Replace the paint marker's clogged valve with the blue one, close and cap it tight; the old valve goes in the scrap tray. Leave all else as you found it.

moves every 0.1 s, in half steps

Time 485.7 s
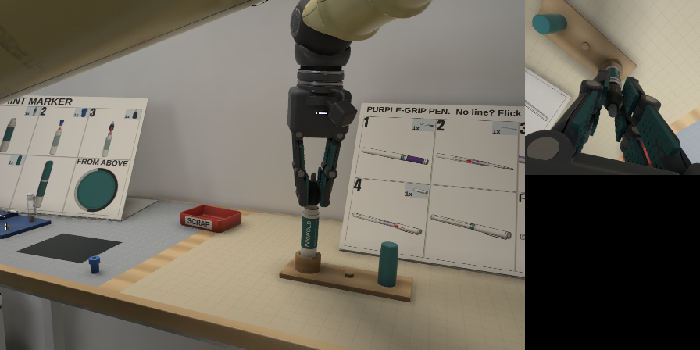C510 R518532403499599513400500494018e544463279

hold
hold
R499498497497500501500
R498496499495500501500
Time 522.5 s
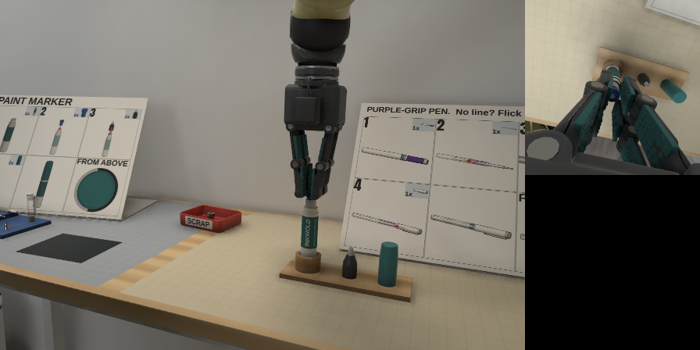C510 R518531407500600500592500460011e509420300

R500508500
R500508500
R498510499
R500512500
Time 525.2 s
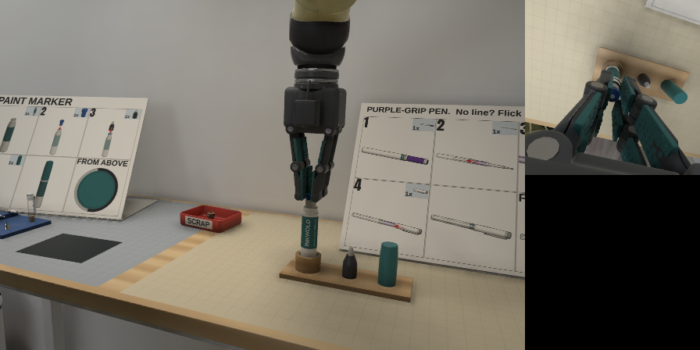C510 R518532407500600500592500460011e509420299

hold
hold
R500502500500500500522
hold
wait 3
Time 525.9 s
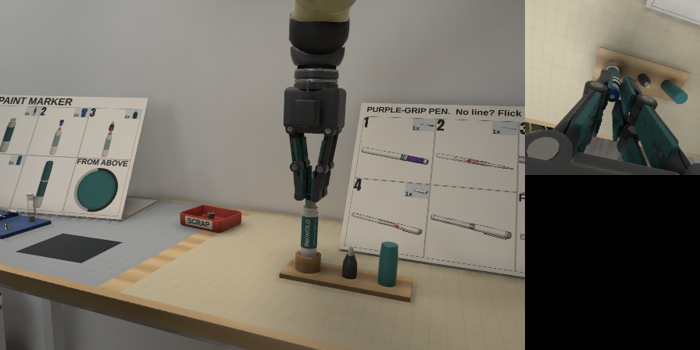C510 R518532407500600500592500460012e509420299

hold
hold
hold
R500496500
R500492500
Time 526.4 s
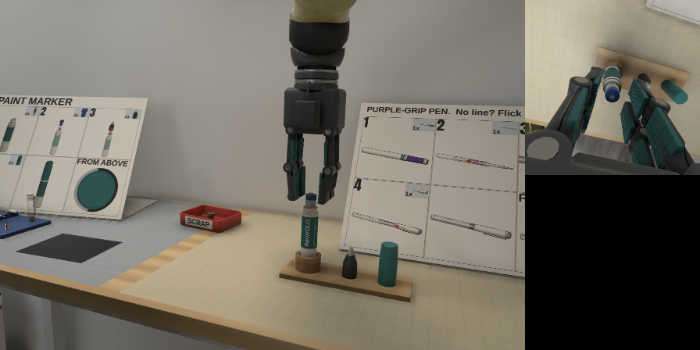C510 R518532407500600500592500460034e509420299

R499486502
R499480502
R497476501
R497472501
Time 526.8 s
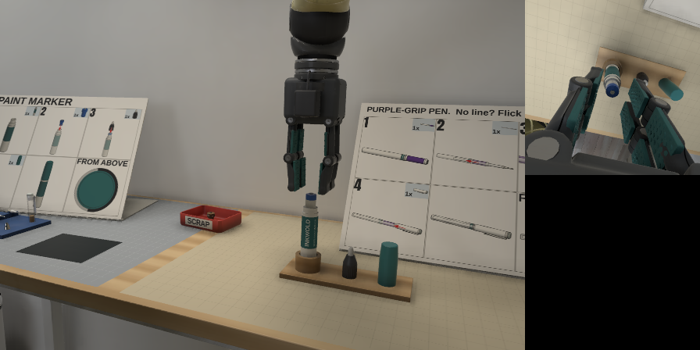C510 R518528407500600500592500460034e508419298

R499478502
R499490502
R500498500
hold
hold
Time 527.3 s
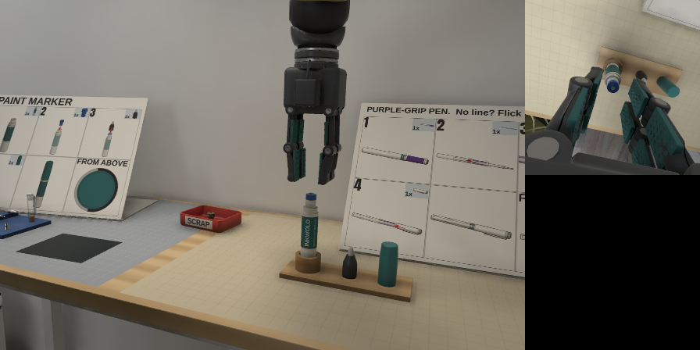C510 R518525407500600500592500460034e507418298

R501500498500498500500
R504500498500496500500
R504500498500492500500
R507498497500486500500
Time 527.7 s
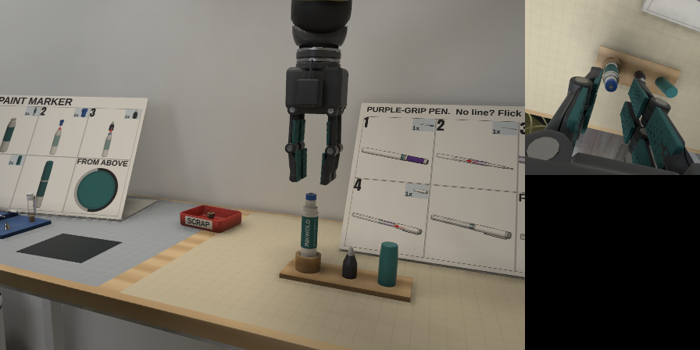C510 R519525407500600500593500462034e508419297

R508498495500480500500e518512490
R510498495500476500500
R512500496500472500500
R512500496500468500500
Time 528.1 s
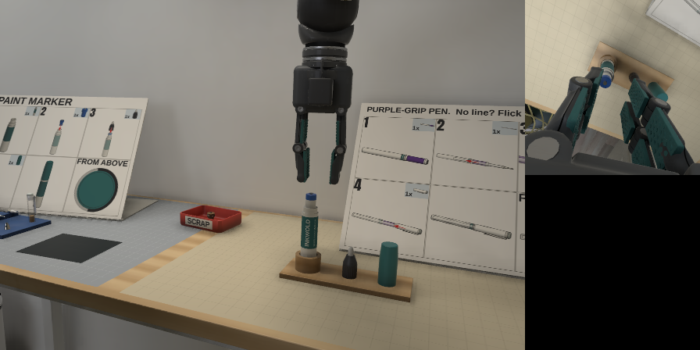C510 R521525405500600500598500481034e512421294

R515500495500466500500e527522486
R516500493500464500500
R516502493500464500500
R516500493500464500500
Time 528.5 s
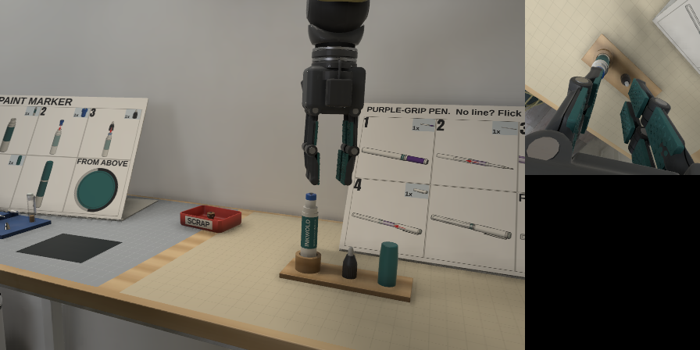C510 R525525404500600500600500508034e517426291

R516498493500464500500
R516500493500464500500e524522484
R517500491500464500500
R517500491500464500500
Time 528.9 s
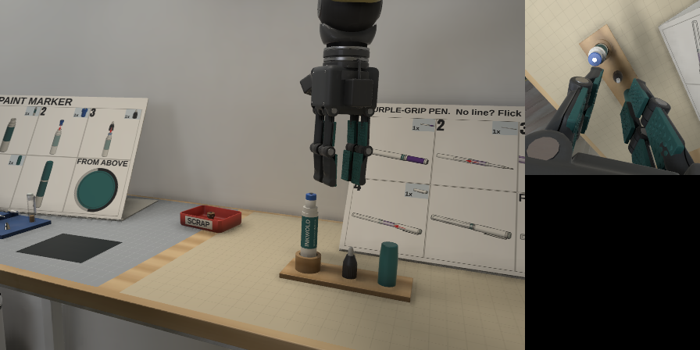C510 R528525402500600500594500535034e522430288

R513502494498462499500
R513504494498462499500e521524489
R513506494500464500500
R514508492500464500500
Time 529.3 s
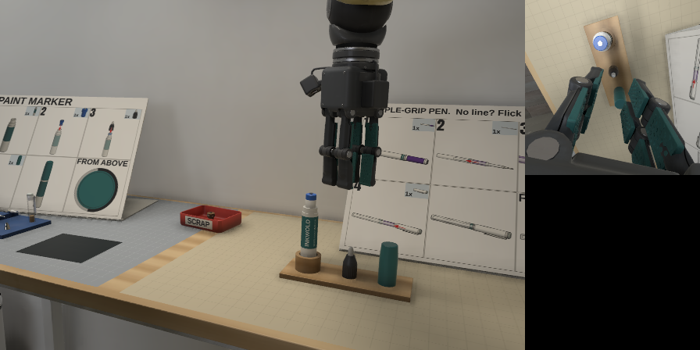C510 R531525401500600500582500558034e527435285

R511512493500464500500
R509514496500464500500
R504514498500466500500
R500514500500466500500e516522496
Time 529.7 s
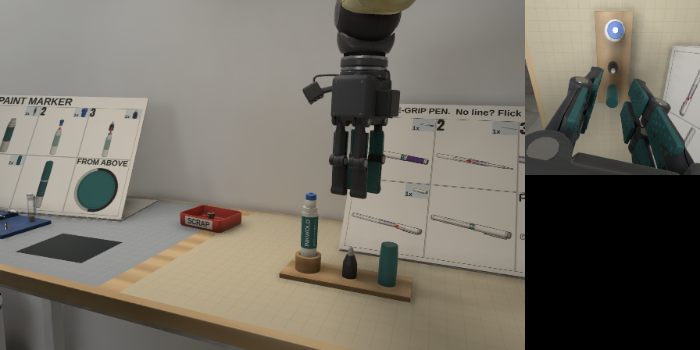C510 R534529400500600500560500580034e530439284

R499512502500470500500
R500512500500476500500
R498512499500480500500
R500508500500484500500
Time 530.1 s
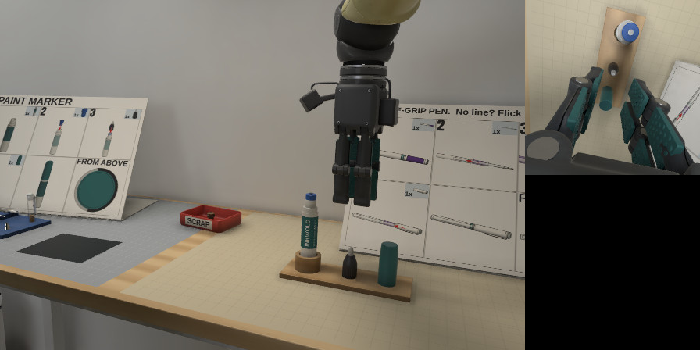C510 R534531400500600500545500589034e532443284

R501504503500490500500
R499504502500494500500
R497516501
R498530499
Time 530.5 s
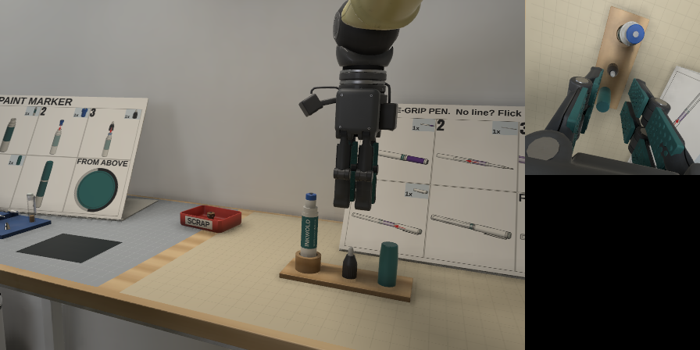C510 R534533400500600500538500593034e533444284

R498544499e512520503
R498554499
R500562500
R497562501
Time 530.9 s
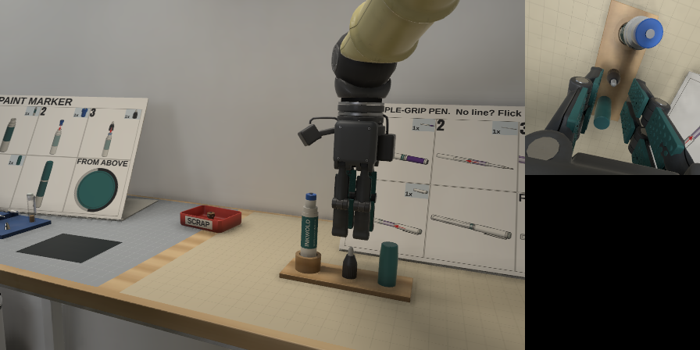C510 R534543399500600499538501592034e536448286

R497556501e513524510
R500546500
R500532500
R500518500
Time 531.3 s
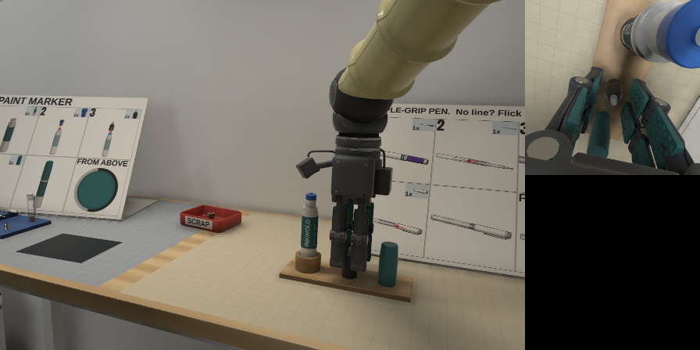C510 R533555400500600499538501592034e538453289

R500508500
hold
hold
hold
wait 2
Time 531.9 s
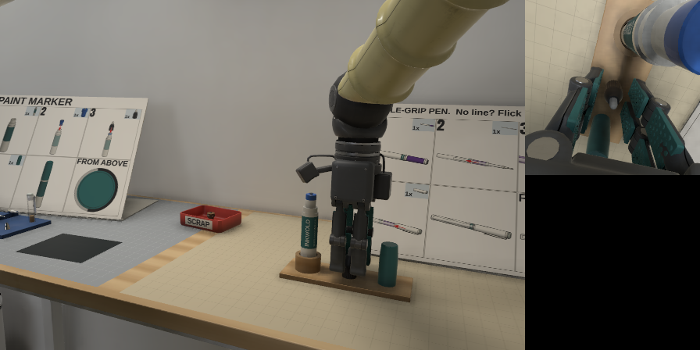C510 R533557400500600500538500592034e538453289

R500504500500500500503
R499508502500500500497
R499514502
R500514500500500500494
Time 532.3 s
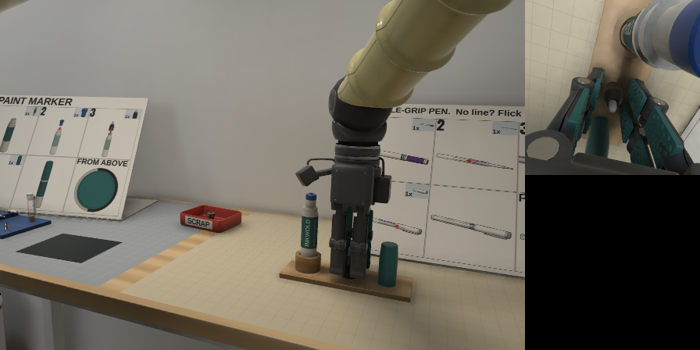C510 R533558400500600500538500592031e538454290

R500510500
R500506500
hold
hold
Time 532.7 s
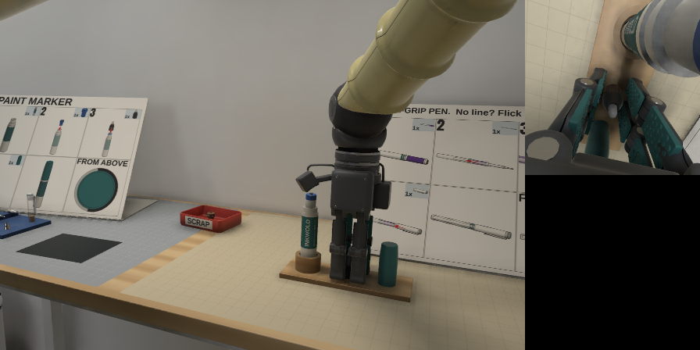C510 R534560400500600500538500592027e538454290

R498500499501500498473
hold
R500500500
hold
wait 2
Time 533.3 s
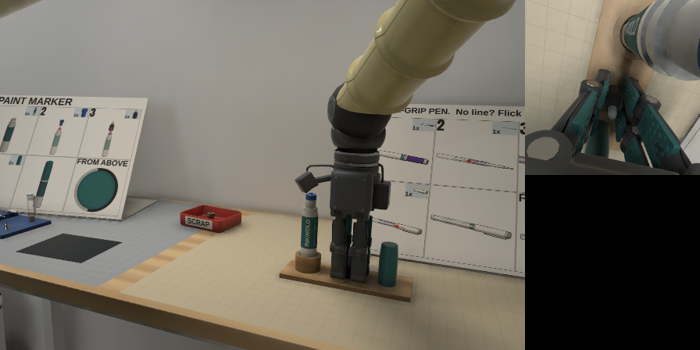C510 R533560400501600500538500592018e538454290

R500496500
R500492500
R500484500
R501476498e499498490
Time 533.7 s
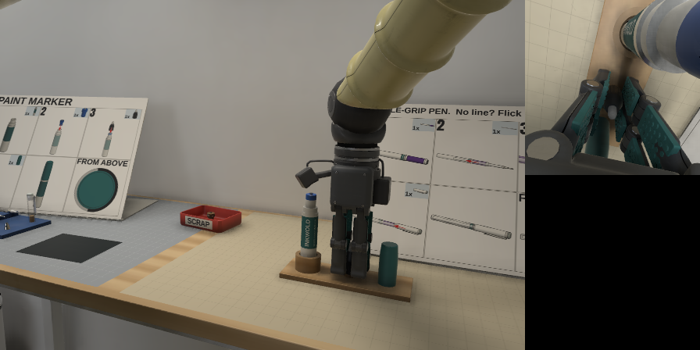C510 R534558400501600500538500592018e538453289

R498462499
R497448498
R497436498
R498434499e490480485
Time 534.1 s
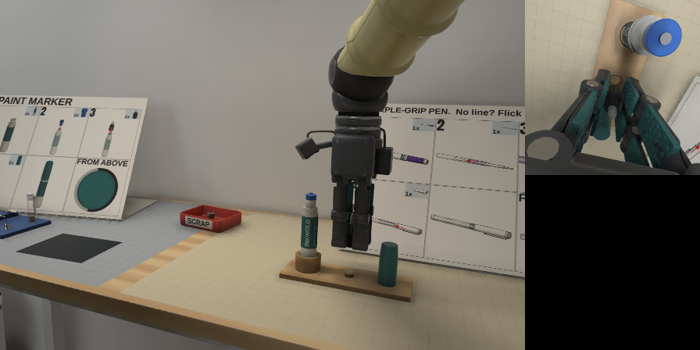C510 R533546399501600500538499592018e536449286

R501436503499500502500
R501440503
R498448503
R499460502
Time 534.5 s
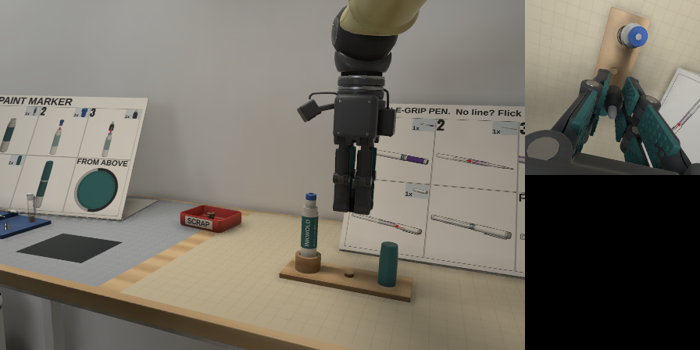C510 R533533400500600500538500593018e533445284

R502480501500498500500
R499492502500496500500
R499496502500492500500
R499494502500490500500
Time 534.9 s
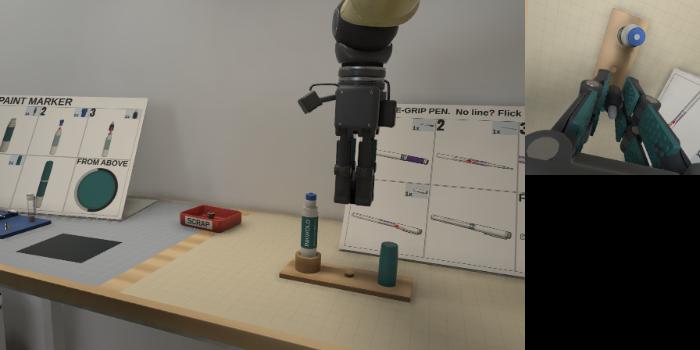C510 R533531400500600500534500594018e533444283

R502492501500486500500
R500492500500482500500e507508497
R498490499500478500500
R500488500500474500500
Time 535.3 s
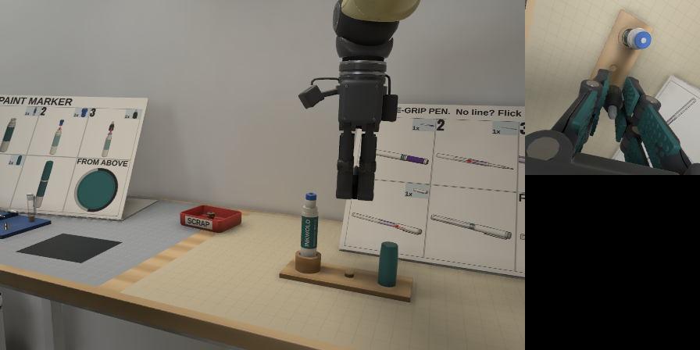C510 R533529400500600500519500598018e534445283

R499486502500470500500
R499486502500468500500
R498486503500466500500e508512498
R495486504500464500500
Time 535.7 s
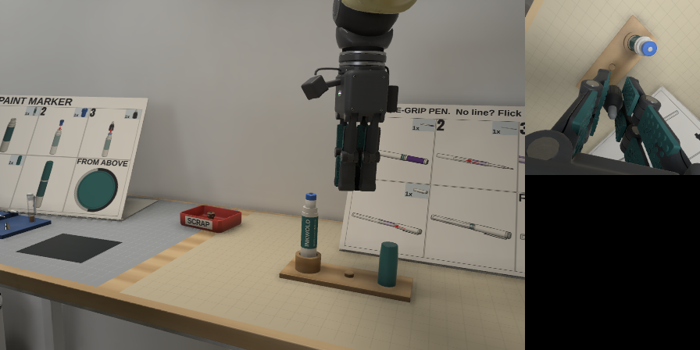C510 R533527400500600500497500600018e535446282

R490490505500464500500
R485494505500466500500
R484496507500464500500
R484498507500464500500e508514507
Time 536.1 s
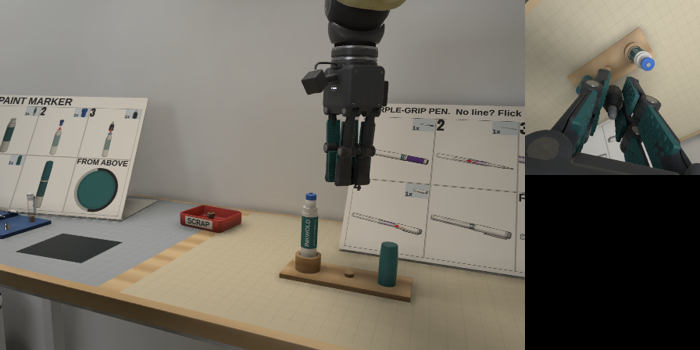C510 R530525402500600500467500594018e536448283

R484500507500464500500
R484498507500464500500
R481496507500464500500
R481498507500464500500
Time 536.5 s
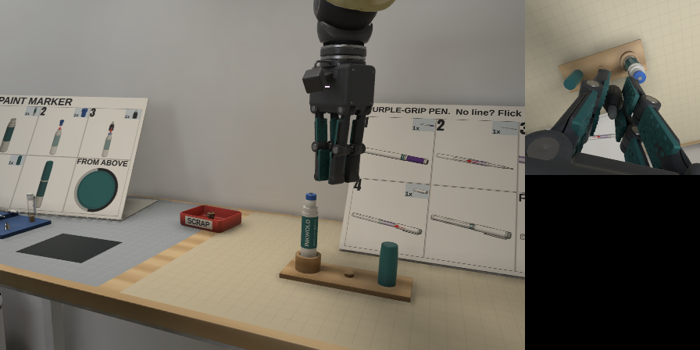C510 R527524403500600500442500581018e537450284

R484500507500466500500e506514509
R484498507500466500500
R486496508500464500500
R484496507500464500500
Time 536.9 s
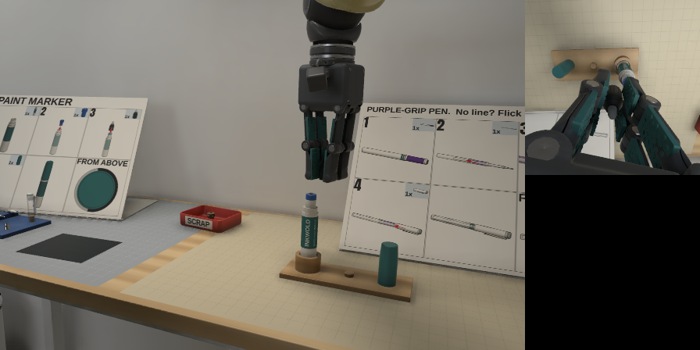C510 R523524405500600500422500563018e538452286

R487498506500464500500
R487498506500464500500e506514509
R484500507500464500500
R484502507500464500500
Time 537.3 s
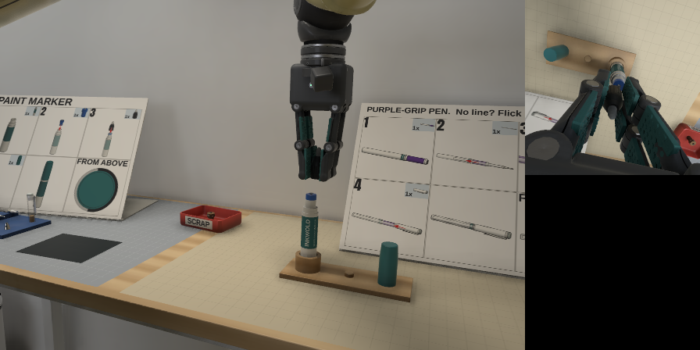C510 R521524406500600500409500542018e539454288

R487506506500466500500
R489512503500468500500
R495514501500470500500e509520505
R499510502500472500500
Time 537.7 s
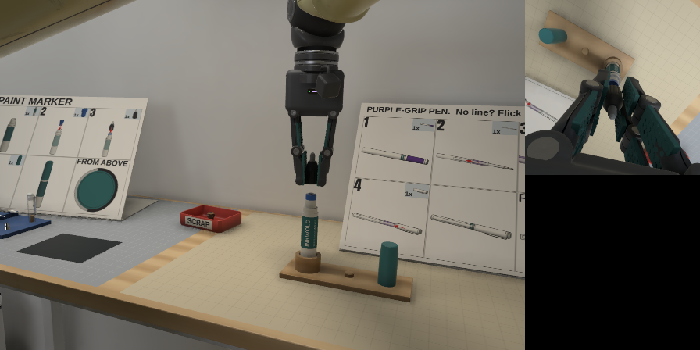C510 R518526407500600500401500515018e540457289

R500508500500476500500
R498508499500480500500
R498508499500484500500
R500506500500488500500
